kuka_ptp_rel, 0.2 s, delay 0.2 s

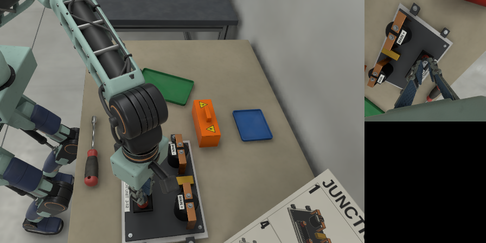R joints 12 48 -43 70 32 74 -21, 520 -348 83, 0 1 -100, -55 -84 -1, 16. Torso joints 297. Camera 555 -621 674, 7 63 -77, 100 0 9

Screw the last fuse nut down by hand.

PTP_REL {A1 1.75, A2 -1.13, A3 3.80, A4 0.37, A5 -3.10, A6 -1.08, A7 -21.17}
